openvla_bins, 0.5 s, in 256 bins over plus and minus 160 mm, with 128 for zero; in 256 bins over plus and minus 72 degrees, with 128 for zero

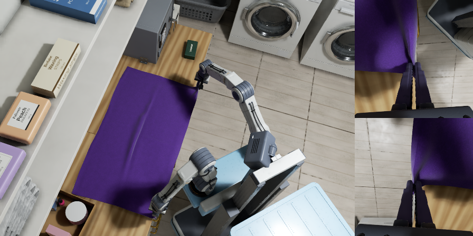R 128 -187 2322, -13 39 91, -95 -31 0, 4. L -111 484 1937, -15 45 88, 95 31 0, 4. Camera 2822, 8 -47 -88

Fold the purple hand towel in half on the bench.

136 97 68 137 126 125 5 139 98 68 126 133 125 0
